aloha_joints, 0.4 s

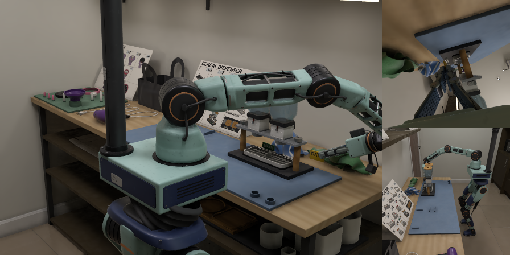R joints 32 80 17 47 37 87 52, 633 -33 90, 0 88 -47, -100 0 0, 2. Torso joints 390. Base. Camera -711 -910 669, 62 73 -30, 76 -65 1
[0.554, 1.399, 0.300, 0.814, 0.652, 1.510, 0.914, 0.01, 0.390, 0.000, 0.000, 0.000]

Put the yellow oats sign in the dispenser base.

[0.501, 1.357, 0.328, 0.967, 0.686, 1.363, 0.888, 0.00, 0.390, 0.000, 0.000, 0.000]
